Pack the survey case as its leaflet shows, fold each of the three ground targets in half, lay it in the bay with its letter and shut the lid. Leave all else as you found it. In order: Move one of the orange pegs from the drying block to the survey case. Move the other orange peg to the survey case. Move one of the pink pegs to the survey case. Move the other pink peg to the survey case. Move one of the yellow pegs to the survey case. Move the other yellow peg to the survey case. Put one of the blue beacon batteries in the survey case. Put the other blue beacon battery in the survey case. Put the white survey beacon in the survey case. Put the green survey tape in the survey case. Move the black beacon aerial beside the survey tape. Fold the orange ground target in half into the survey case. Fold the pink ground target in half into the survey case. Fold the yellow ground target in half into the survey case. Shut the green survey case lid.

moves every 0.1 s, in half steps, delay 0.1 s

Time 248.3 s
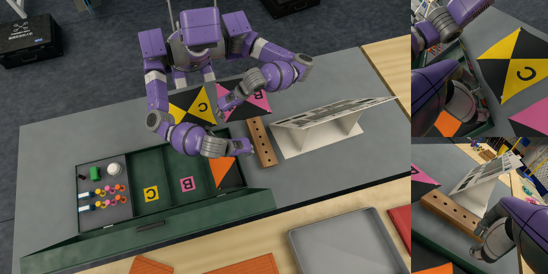C568 R530719326510599503596489526020t515529624i521564625m504564625r487564621e447705352 L518718373507600502596493526019t515470624i521436625m504436625r488436622e597695408

B460537501
B459538501
B459538501
B459538501
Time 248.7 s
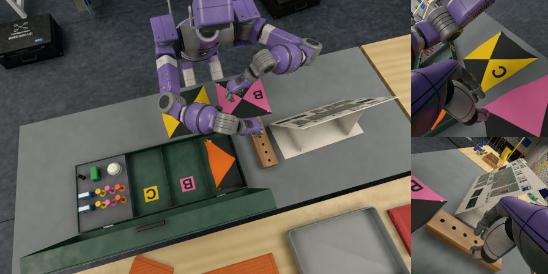C568 R541719347510599503596489526020t515529624i521564625m504564625r487564621e459705372 L530718394507600502596493526019t515470624i521436625m504436625r488436622e608695429

B461536501
B463534500
B465532500
R500500500 B468529501
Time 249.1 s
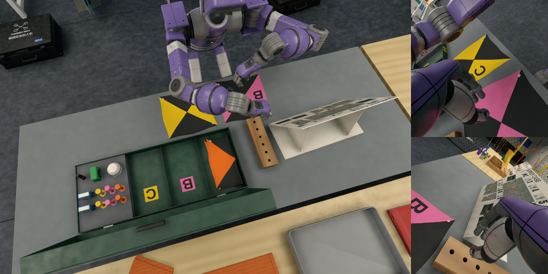C568 R552719367510599503596489526020t515529624i521564625m504564625r487564621e470705392 L540718414507600502596493526019t515470624i521436625m504436625r488436622e619695449

B473525501
B477521500
B483517500
B488512500
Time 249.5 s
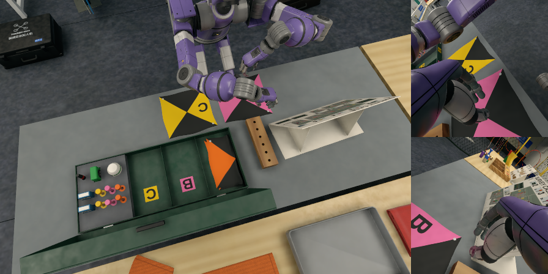C568 R560719381510599503596489526020t515529624i521564625m504564625r487564621e478705406 L548718427507600502596493526019t515470624i521436625m504436625r488436622e626695464

B493506500
hold
hold
hold
